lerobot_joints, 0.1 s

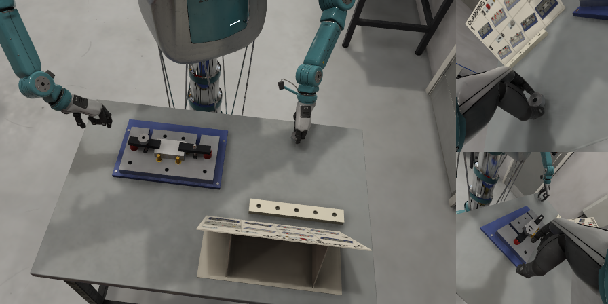R joints 38 103 -87 105 149 -38 -113, 211 -458 182, 0 0 -100, 40 92 0, 41, tips 15 8 124, 15 85 125, 6 43 74. L joints 35 38 -75 88 20 -37 44, 430 159 35, 0 0 -100, -90 44 0, 19, tips 15 -22 124, 15 -67 125, 7 -45 62. Torso joints 518. Base. Camera 1033 -456 1180, -47 27 -84, 44 90 4
{"right_j1.pos": 37.6, "right_j2.pos": 103.0, "right_j3.pos": -86.8, "right_j4.pos": 104.9, "right_j5.pos": 149.2, "right_j6.pos": -38.2, "right_j7.pos": -112.6, "right_grip.pos": 43, "right_thumb_x.pos": 15.2, "right_thumb_y.pos": 8.4, "right_thumb_z.pos": 124.2, "right_index_x.pos": 15.1, "right_index_y.pos": 85.2, "right_index_z.pos": 125.0, "right_middle_x.pos": 5.9, "right_middle_y.pos": 43.4, "right_middle_z.pos": 74.0, "left_j1.pos": 34.8, "left_j2.pos": 38.4, "left_j3.pos": -74.9, "left_j4.pos": 88.3, "left_j5.pos": 19.5, "left_j6.pos": -36.9, "left_j7.pos": 43.6, "left_grip.pos": 20, "left_thumb_x.pos": 15.1, "left_thumb_y.pos": -21.5, "left_thumb_z.pos": 124.1, "left_index_x.pos": 14.8, "left_index_y.pos": -66.7, "left_index_z.pos": 125.4, "left_middle_x.pos": 6.7, "left_middle_y.pos": -44.8, "left_middle_z.pos": 62.4, "t1.pos": 517.9, "forward.pos": 0.0, "left.pos": 0.0, "turn_left.pos": 0.0}

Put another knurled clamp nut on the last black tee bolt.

{"right_j1.pos": 37.6, "right_j2.pos": 103.0, "right_j3.pos": -86.8, "right_j4.pos": 104.9, "right_j5.pos": 149.3, "right_j6.pos": -38.2, "right_j7.pos": -112.6, "right_grip.pos": 43, "right_thumb_x.pos": 14.8, "right_thumb_y.pos": 8.8, "right_thumb_z.pos": 124.2, "right_index_x.pos": 15.1, "right_index_y.pos": 85.4, "right_index_z.pos": 125.0, "right_middle_x.pos": 5.8, "right_middle_y.pos": 43.5, "right_middle_z.pos": 73.9, "left_j1.pos": 35.6, "left_j2.pos": 39.8, "left_j3.pos": -74.4, "left_j4.pos": 92.3, "left_j5.pos": 20.6, "left_j6.pos": -39.9, "left_j7.pos": 43.5, "left_grip.pos": 4, "left_thumb_x.pos": 16.0, "left_thumb_y.pos": -31.2, "left_thumb_z.pos": 122.3, "left_index_x.pos": 16.1, "left_index_y.pos": -57.4, "left_index_z.pos": 123.3, "left_middle_x.pos": 6.7, "left_middle_y.pos": -44.8, "left_middle_z.pos": 62.3, "t1.pos": 518.0, "forward.pos": 0.0, "left.pos": 0.0, "turn_left.pos": 0.0}
